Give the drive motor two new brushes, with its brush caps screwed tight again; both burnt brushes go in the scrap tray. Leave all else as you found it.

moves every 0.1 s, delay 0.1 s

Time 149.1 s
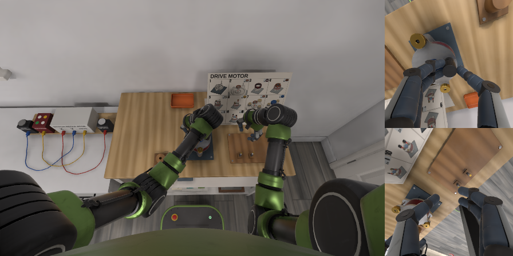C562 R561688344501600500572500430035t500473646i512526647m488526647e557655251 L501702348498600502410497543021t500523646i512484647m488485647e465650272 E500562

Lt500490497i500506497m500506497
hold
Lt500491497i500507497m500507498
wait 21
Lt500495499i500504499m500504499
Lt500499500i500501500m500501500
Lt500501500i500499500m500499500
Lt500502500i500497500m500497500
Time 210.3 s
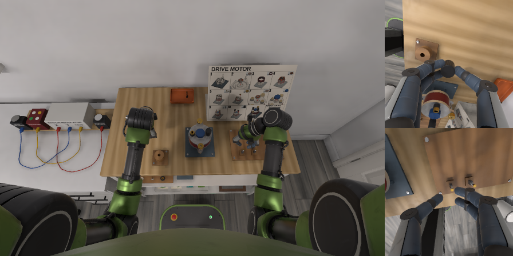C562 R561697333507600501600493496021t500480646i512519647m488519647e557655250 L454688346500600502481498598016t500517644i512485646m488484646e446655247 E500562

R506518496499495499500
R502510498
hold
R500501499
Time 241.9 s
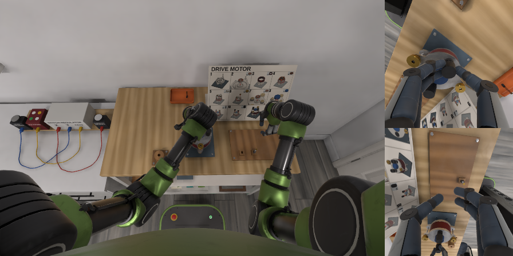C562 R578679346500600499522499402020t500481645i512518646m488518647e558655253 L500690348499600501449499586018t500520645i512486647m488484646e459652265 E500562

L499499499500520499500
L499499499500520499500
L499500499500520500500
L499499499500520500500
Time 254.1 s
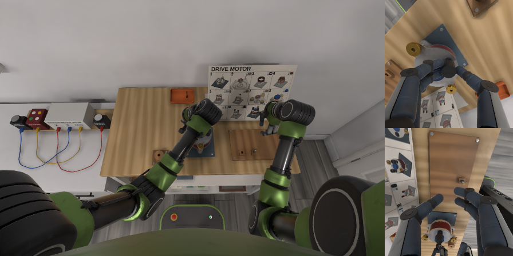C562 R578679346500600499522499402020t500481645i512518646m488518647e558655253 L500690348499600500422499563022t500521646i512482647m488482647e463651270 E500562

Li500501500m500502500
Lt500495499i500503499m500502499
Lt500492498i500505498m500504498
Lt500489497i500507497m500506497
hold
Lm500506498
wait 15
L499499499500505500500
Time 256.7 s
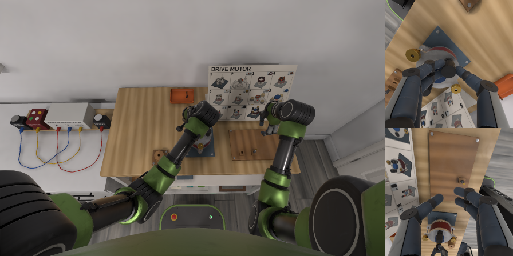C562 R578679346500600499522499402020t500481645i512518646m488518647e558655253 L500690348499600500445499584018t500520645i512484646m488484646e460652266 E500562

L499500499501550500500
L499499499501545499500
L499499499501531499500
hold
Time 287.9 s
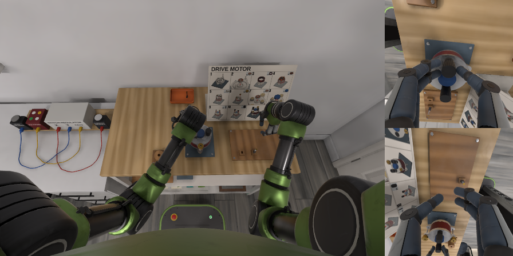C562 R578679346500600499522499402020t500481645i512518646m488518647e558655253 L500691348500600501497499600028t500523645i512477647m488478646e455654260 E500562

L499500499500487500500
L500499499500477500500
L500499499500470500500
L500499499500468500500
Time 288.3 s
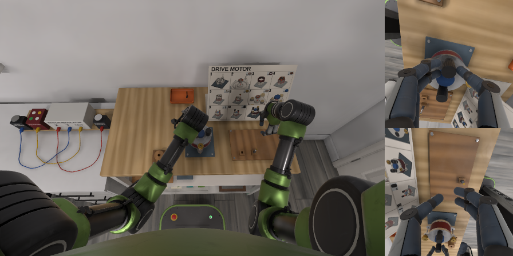C562 R578679346500600499522499402020t500481645i512518646m488518647e558655253 L500691348500600501482499598029t500523645i512477647m488478646e455654261 E500562

L499500499500467500500
L500499499500467500500
L499499499500466501500
L499499499500466501500
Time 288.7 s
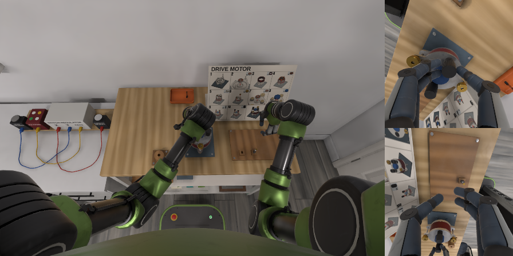C562 R578679346500600499522499402020t500481645i512518646m488518647e558655253 L500691348500600501442499582029t500523645i512477647m488478646e460652266 E500562

L499499499500470501500
L499499499500480500500
L499499499500490500500
hold
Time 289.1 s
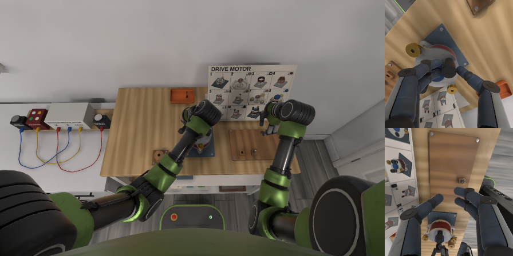C562 R578679346500600499522499402020t500481645i512518646m488518647e558655253 L500691348499600501422499563029t500523645i512477647m488478646e462651269 E500562

hold
hold
L500500499
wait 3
Lt500499500i500503499m500501500
Lt500495500i500506499m500505500
hold
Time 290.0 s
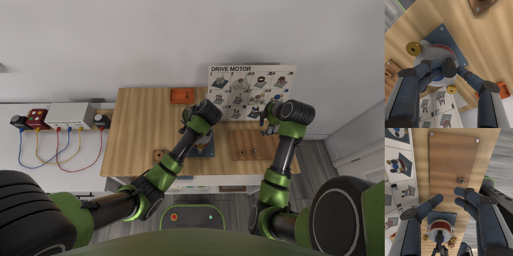C562 R578679346500600499522499402020t500481645i512518646m488518647e558655253 L500691348499600501422499563027t500523645i512478647m488478646e463651269 E500562

Lt500501500i500505500
Lt500501500i500504500m500505500
Li500501500m500505500
Li500499500
Lt500498500i500501500m500501500
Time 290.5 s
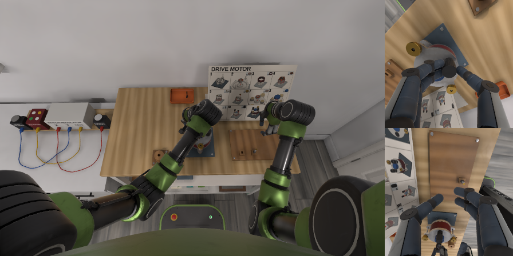C562 R578679346500600499522499402020t500481645i512518646m488518647e558655253 L500691348499600501422499563022t500523646i512483647m488485647e463651269 E500562

Lt500495499i500504499m500502499
hold
Lt500495498
Lt500495498i500504499m500503499
Lt500494498m500504499
L499499499m500504498
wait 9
L499499499500504500500
L499499499500519500500
L499499499500534500500
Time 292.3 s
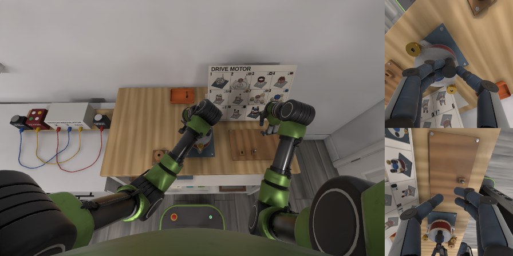C562 R578679346500600499522499402020t500481645i512518646m488518647e558655253 L500691348499600501426499567019t500521645i512484647m488485646e462651269 E500562

L499499498500545500500
L499499498500549500500
L499499498501550500500t500494498i500505498m500504499
L499499499501545499500t500493498i500506498m500505499
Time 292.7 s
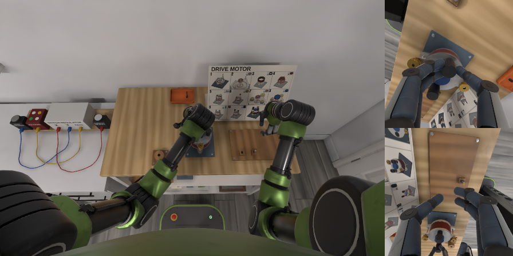C562 R578679346500600499522499402020t500481645i512518646m488518647e558655253 L500691348499600500464500593019t500521645i512484647m488485646e459653264 E500562

L499499499501531499500t500492497
Li500506498m500505498
Lt500494498i500505498m500504498
Lt500495499i500504499m500504499
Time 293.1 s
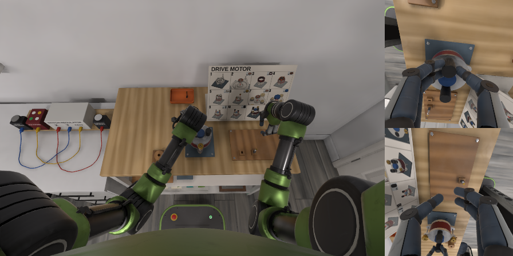C562 R578679346500600499522499402020t500481645i512518646m488518647e558655253 L500691348500600501497499600019t500520645i512484646m488485646e455654260 E500562

hold
Lt500496499m500503499
Lt500498499i500502499m500502499
Lt500500499i500500499m500500499
Lt500502500i500498500m500498500
Lt500503500i500497500m500497500
hold
Lm500498500
Lt500499500i500497500m500496500
Lt500499500i500497500
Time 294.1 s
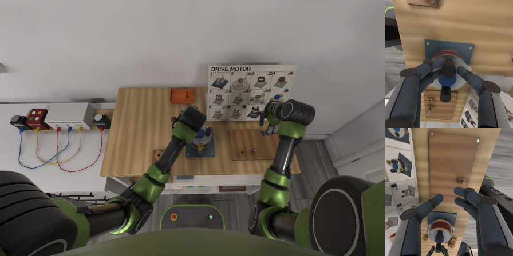C562 R578679346500600499522499402020t500481645i512518646m488518647e558655253 L500691348500600501497499600026t500524645i512481647m488482646e455654260 E500562

hold
Lm500498500
hold
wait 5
L499500499500497500500
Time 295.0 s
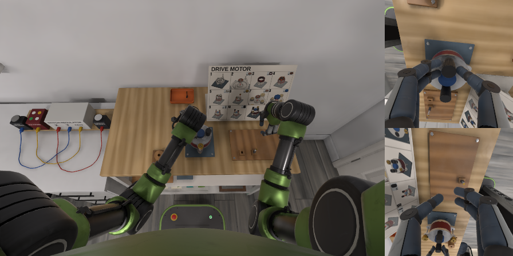C562 R578679346500600499522499402020t500481645i512518646m488518647e558655253 L500691348500600501497499600028t500523645i512478647m488478646e455654260 E500562

L499500499500489500500
L499500499500480500500
L500499499500473500500
L500499499500470500500
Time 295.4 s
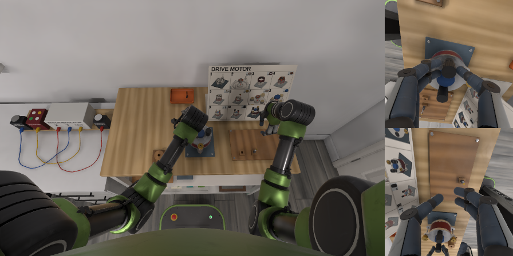C562 R578679346500600499522499402020t500481645i512518646m488518647e558655253 L500691348500600501479499598028t500523645i512478647m488478646e456654262 E500562

L500499499500470500500
L500499499500473500500
L500499499500482501500
L499500499500490501500
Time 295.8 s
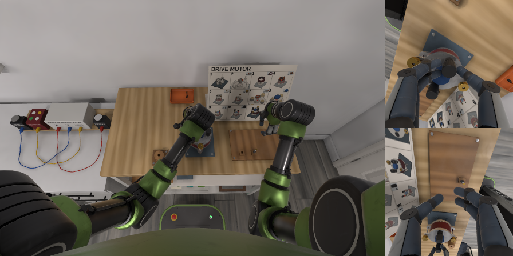C562 R578679346500600499522499402020t500481645i512518646m488518647e558655253 L500691348500600501450499587028t500523645i512478647m488478646e459653265 E500562

hold
hold
L498499499
hold
hold
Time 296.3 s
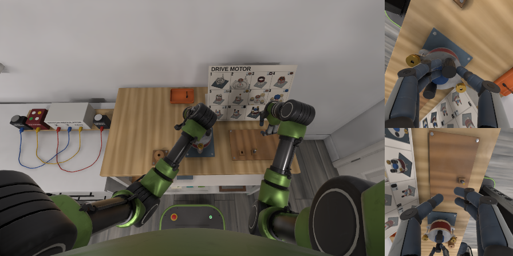C562 R578679346500600499522499402020t500481645i512518646m488518647e558655253 L500691348499600501447499585028t500523645i512478647m488478646e459652265 E500562

hold
Lt500499500i500502500m500501500
Lt500496500i500505500m500504500
hold
Lt500496500i500505500m500504500
Lt500501500i500505500m500504500
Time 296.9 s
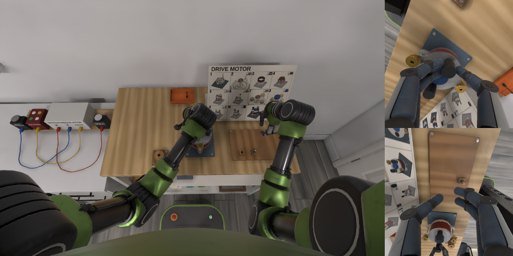C562 R578679346500600499522499402020t500481645i512518646m488518647e558655253 L500691348499600501447499585022t500521645i512482647m488481646e459652265 E500562

Li500505500m500504500
Li500500499m500501500
Lt500496499i500502499m500501499
Lt500492498i500505498m500503499
Lt500489497i500507498m500506498
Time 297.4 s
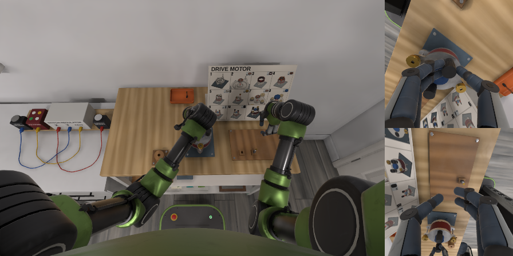C562 R578679346500600499522499402020t500481645i512518646m488518647e558655253 L500691348499600501448499585020t500521645i512484646m488483646e459652265 E500562

hold
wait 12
L500499498500503500500
L500499499500512500500
L500499499500521499500
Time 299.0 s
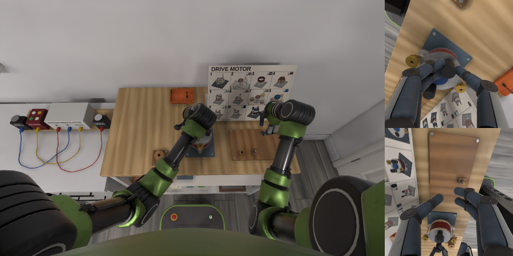C562 R578679346500600499522499402020t500481645i512518646m488518647e558655253 L500691348499600501449499586019t500520645i512485646m488484646e459653265 E500562

L500499499500527499500
L499499499500529499500
L499499499501530500500
L499499499501528500500
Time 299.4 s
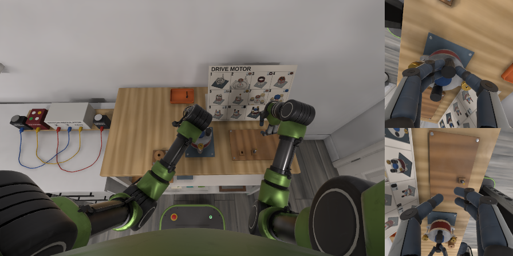C562 R578679346500600499522499402020t500481645i512518646m488518647e558655253 L500691348500600500472500596019t500520645i512484647m488484646e457653263 E500562

L499499499501519500500
Lt500493498i500506498m500504499
Lt500495498i500504498m500503499
hold
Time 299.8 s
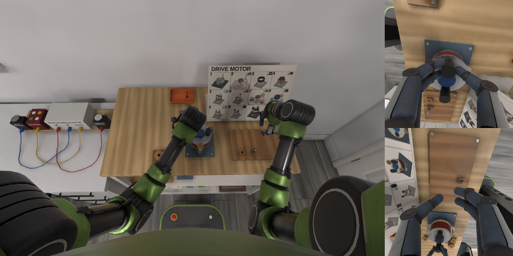C562 R578679346500600499522499402020t500481645i512518646m488518647e558655253 L500691348500600501497499600019t500520645i512484647m488483646e455654260 E500562

hold
Li500504499
Lt500498500i500502500m500501500
Lt500501500i500499500m500499500
Lt500502500i500498500m500498500
Lt500503500i500497500m500497500
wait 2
Lt500499500i500497500m500498500
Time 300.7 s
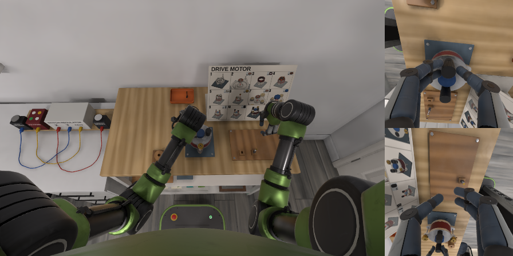C562 R578679346500600499522499402020t500481645i512518646m488518647e558655253 L500691348500600501497499600026t500523645i512480647m488480647e455654260 E500562

Lt500500501m500498500
Lt500500501
Lt500501500
Li500499500
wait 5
Lt500495500i500505500m500505500
hold
Lt500495500i500505500m500505500
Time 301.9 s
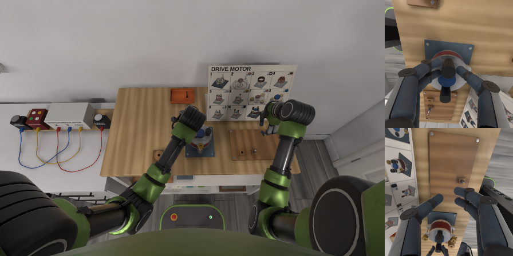C562 R578679346500600499522499402020t500481645i512518646m488518647e558655253 L500691348500600501497499600023t500521646i512481647m488481647e455654260 E500562

Lt500501500i500505500m500505500
Lt500501500i500505500m500501500
Lt500499500i500501500
Lt500494499i500502499m500503499
Lt500491498i500504498m500506498
hold
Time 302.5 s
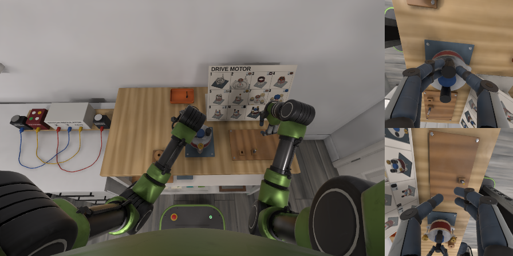C562 R578679347500600499522499402020t500481645i512518646m488518647e558655253 L500691348500600501497499600020t500520646i512484647m488482647e455654260 E500562

Li500505498
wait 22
Lt500495498i500503499m500504499
Lt500499500i500501500m500501500
Lt500501500i500499500m500499500
Lt500502500i500497500m500497500
Lt500503500i500496500m500496500
hold
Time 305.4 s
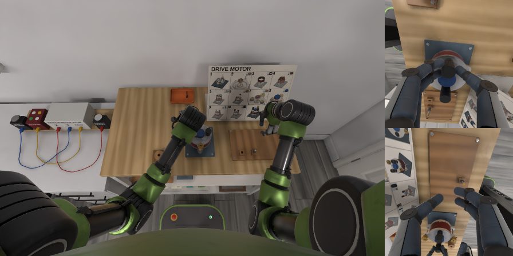C562 R578679346500600499522499402020t500481645i512518646m488518647e558655253 L500691348500600501497499600022t500521646i512483647m488481647e455654260 E500562

Lt500502500
Lt500500499i500498500
hold
Lt500499500
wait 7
L499499499500497500500
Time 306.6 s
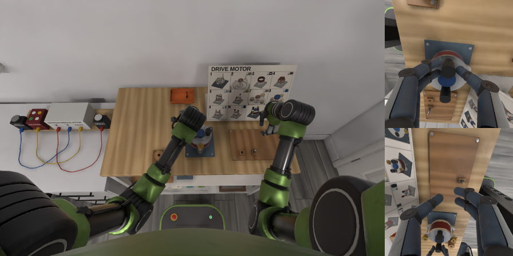C562 R578679346500600499522499402020t500481645i512518646m488518647e558655253 L500691348500600501497499600027t500522646i512479647m488478647e455654260 E500562

L499499499500487500500
L500499499500477500500
L500500499500470500500
L500500499500467500500
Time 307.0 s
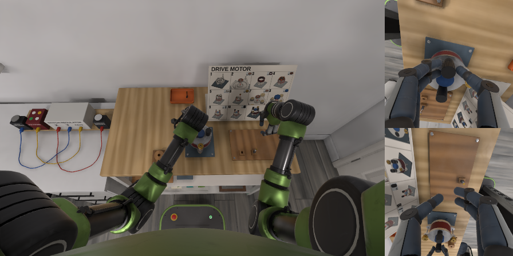C562 R578679346500600499522499402020t500481645i512518646m488518647e558655253 L500691348500600501477499597027t500522646i512479647m488478647e456653262 E500562

L499500499500466500500
L499499500500467501500
L499499500500467501500
L499499500500467501500
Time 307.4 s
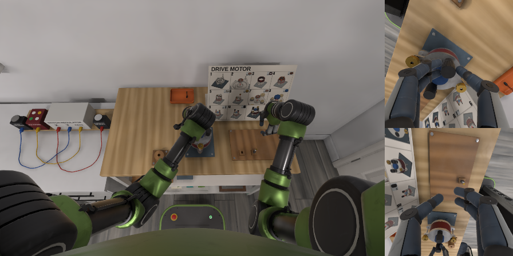C562 R578679346500600499522499402020t500481645i512518646m488518647e558655253 L500691348500600501446499584027t500522646i512479647m488478647e459653265 E500562

L499499499500470500500
L500499499500479500500
hold
hold
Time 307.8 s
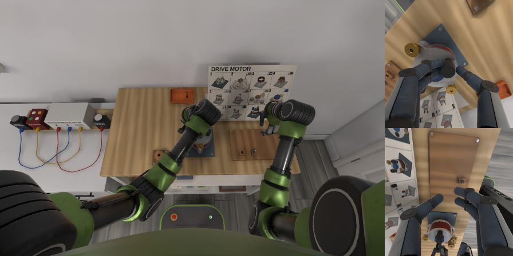C562 R578679346500600499522499402020t500481645i512518646m488518647e558655253 L500691348499600501422499563027t500522646i512479647m488478647e463651270 E500562

hold
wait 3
L499499499t500494500i500506500m500506500
hold
Lt500494500m500506500
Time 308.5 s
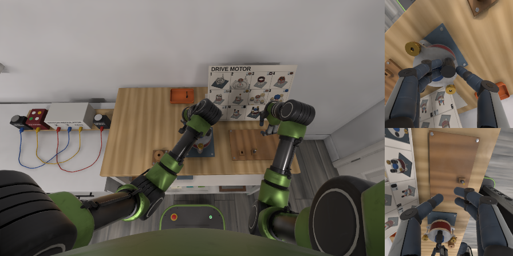C562 R578679346500600499522499402020t500481645i512518646m488518647e558655253 L500691348499600501422499562025t500521646i512479647m488479647e463651270 E500562

Lt500500499i500501499m500507499
Lt500495498i500503498m500503498
Lt500492497i500506498m500506498
Lt500490497i500507498m500506497
Lt500492497m500505498
Li500506498
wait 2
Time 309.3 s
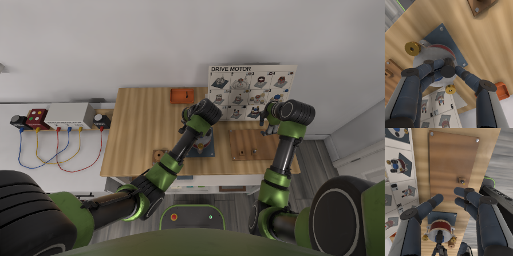C562 R578679346500600499522499402020t500481645i512518646m488518647e558655253 L500691348499600501422499562019t500519645i512482647m488483647e463651270 E500562

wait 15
L499499498500502500500
L499499498500508500500
L499499498500514500500
L499499499500518500500t500492497m500506498
L499499499501519500500t500491497i500507498
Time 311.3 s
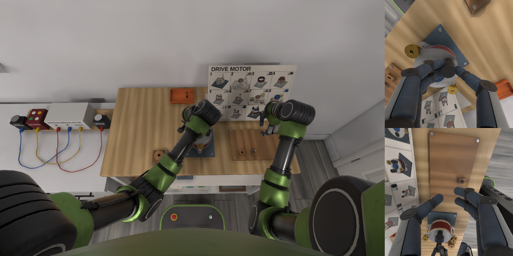C562 R578679346500600499522499402020t500481645i512518646m488518647e558655253 L500691348499600500430499571019t500519645i512483646m488484647e462651268 E500562

L499499499501520500500t500490497m500507498
L499499499501520500500
L499499499500520500500
L499499499500520500500i500508498
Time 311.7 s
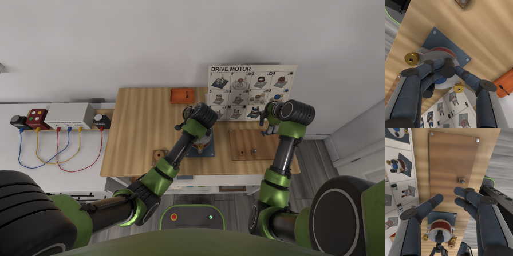C562 R578679346500600499522499402020t500481645i512518646m488518647e558655253 L500691348499600501448499585018t500518645i512483647m488484647e459652265 E500562

L499499499500520500500t500491497i500507498m500506498
L499499499500520499500t500490497i500508498m500507498
L499499498500521499500
L499499498501521499500t500491497i500507498m500506498
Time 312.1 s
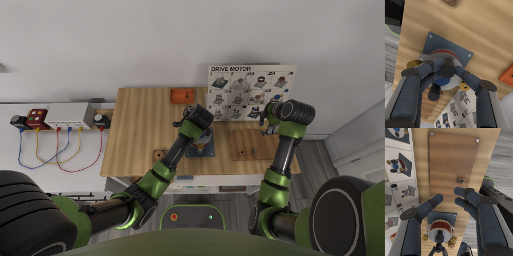C562 R578679346500600499522499402020t500481645i512518646m488518647e558655253 L500691349500600501469499595018t500518646i512483647m488484647e457653263 E500562

L499499499501520500500t500490497m500507498
L499499499501520500500
L499499499500518500500i500508497
L499499499500512500500
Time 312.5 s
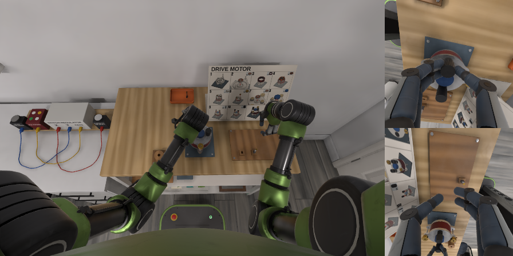C562 R578679346500600499522499402020t500481645i512518646m488518647e558655253 L500691349500600501492499600018t500518646i512483647m488484647e455654261 E500562

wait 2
Lt500492497i500506498m500506498
Lt500493497m500505498
Lt500494498i500505499
Lt500497499i500502499m500502499
Lt500500501i500499500m500499500
Lt500502500i500498500m500498500
Lt500503500i500497500m500497500
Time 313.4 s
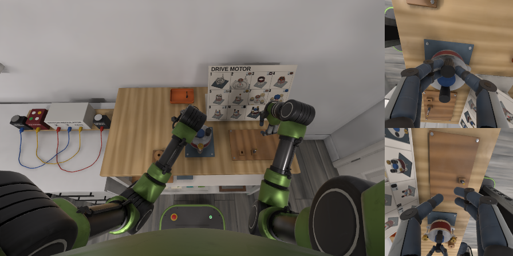C562 R578679346500600499522499402020t500481645i512518646m488518647e558655253 L500691349500600501497499600021t500520646i512481647m488482647e455654261 E500562

Lt500503500i500497500m500497500
Lt500503500
Li500499500
Lt500501500m500499500
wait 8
L500500499500497500500
L500500498500487500500
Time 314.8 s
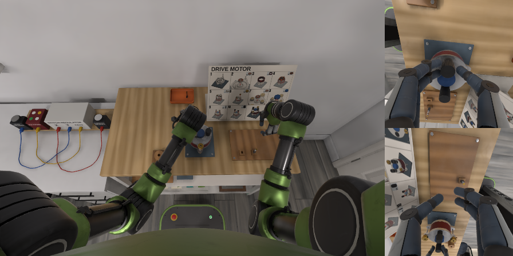C562 R578679346500600499522499402020t500481645i512518646m488518647e558655253 L500691349500600501497499600028t500523646i512478647m488479647e455654261 E500562

L500500498500477500500
L499499498500470500500
L499499499500467500500
L499499499500467500500
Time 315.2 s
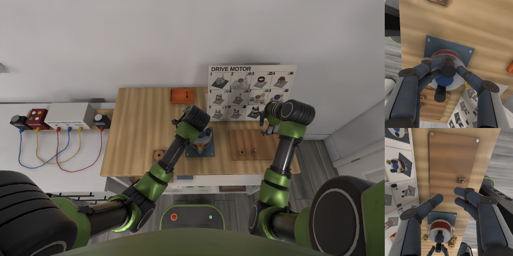C562 R578679346500600499522499402020t500481645i512518646m488518647e558655253 L500691348500600501472499596028t500523646i512478647m488479647e457653263 E500562

L500499499500467501500
L500499499500467501500
L500499499500466501500
L499500499500469500500
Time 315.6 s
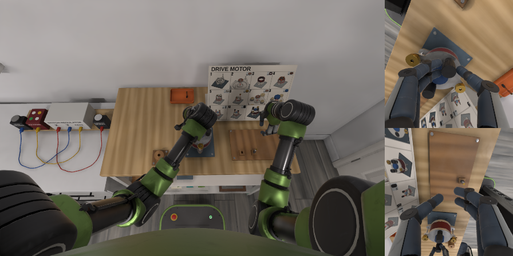C562 R578679346500600499522499402020t500481645i512518646m488518647e558655253 L500691348499600501442499581028t500523646i512478647m488479647e460652266 E500562

L499499499500479500500
hold
hold
hold
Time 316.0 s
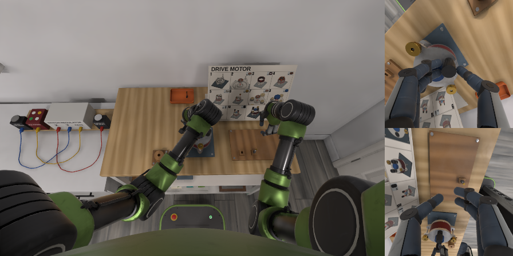C562 R578679346500600499522499402020t500481645i512518646m488518647e558655253 L500691348499600501422499562028t500523646i512478647m488479647e463651270 E500562

hold
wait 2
Lt500494500i500506500m500506500
hold
Lt500493500i500506500m500506500
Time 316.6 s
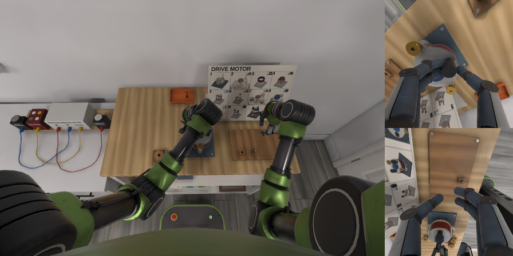C562 R578679346500600499522499402020t500481645i512518646m488518647e558655253 L500691348499600500421499562024t500521646i512480647m488481647e463651270 E500562

Lt500499499i500506499m500506499
Lt500496498i500503499m500503499
Lt500492497i500505498m500505498
Lt500488496i500507497m500507497
Lt500488496i500507497
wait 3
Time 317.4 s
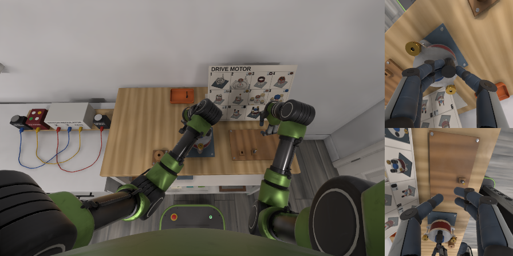C562 R578679346500600499522499402020t500481645i512518646m488518647e558655253 L500691348499600500421499562018t500519646i512484647m488485647e463651270 E500562

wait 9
L499499499
hold
hold
hold
hold
hold
L499499499500505500500
L500499499500519500500
L500499498500534500500
L500499498500545500500
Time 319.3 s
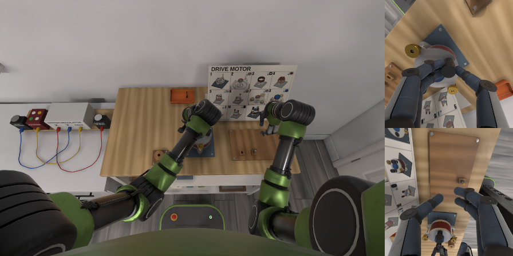C562 R578679346500600499522499402020t500481645i512518646m488518647e558655253 L500691348499600500429499570018t500519646i512483647m488485647e463651269 E500562

L499499498501549499500
L499499499501550499500
L499499499501546499500
L499499499501531500500
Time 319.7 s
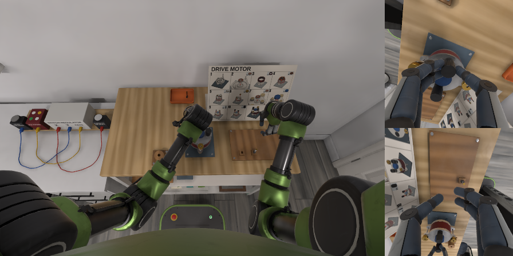C562 R578679346500600499522499402020t500481645i512518646m488518647e558655253 L500691348500600500483500599018t500519646i512483647m488485646e456653262 E500562

L499499499501516500500
hold
hold
hold
